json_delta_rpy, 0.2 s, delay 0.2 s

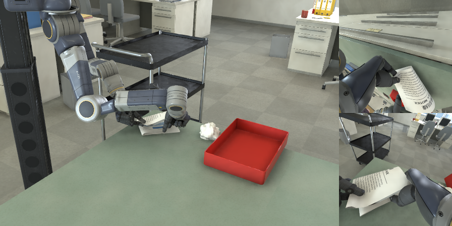R 438 -336 15, -29 28 -91, 70 72 -1, 11, tips 15 28 124, 15 64 125, 6 44 75, -10 40 66, -21 39 59. L 339 -314 32, 83 -37 -42, 56 47 68, 0, tips 13 -40 126, 17 -51 126, 6 -45 63, -10 -43 56, -22 -41 51. Camera 174 -1432 629, 21 87 -44, 97 -22 3

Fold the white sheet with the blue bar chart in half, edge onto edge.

{"right": {"grip": 0.12, "thumb": {"thumb_x": -0.1, "thumb_y": 1.0, "thumb_z": 0.2}}}
